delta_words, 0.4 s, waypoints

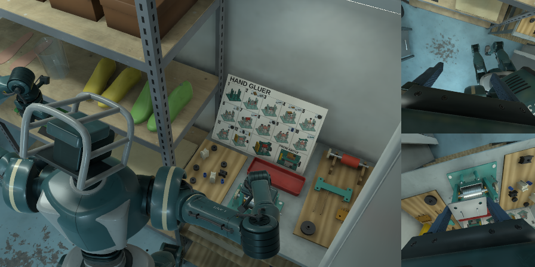R 176 1249 688, 12 97 23, -88 -1 48, 79. L -515 989 810, 0 100 0, 88 0 -47, 110. Base. Camera 1421, -2 79 62, 100 2 0

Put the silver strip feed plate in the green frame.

R left 18 down 26 near 2 tipaway 0 close 6 L right 0 B500500500
